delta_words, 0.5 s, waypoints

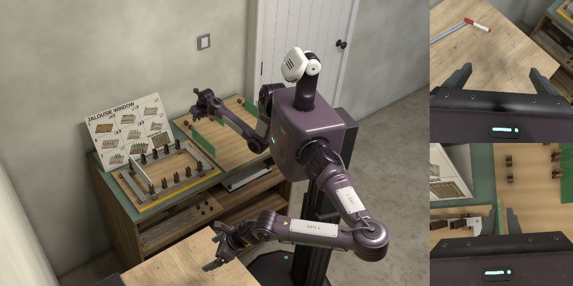R -124 1265 1773, -29 90 34, 82 4 58, 20. L -36 1159 828, -62 77 17, 26 0 96, 110. Base. Camera 1425, -1 63 78, 100 2 0

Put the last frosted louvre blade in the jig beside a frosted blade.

R right 160 down 10 away 110 tipnear 1 cw 1 tipright 8 L right 0 B500500500
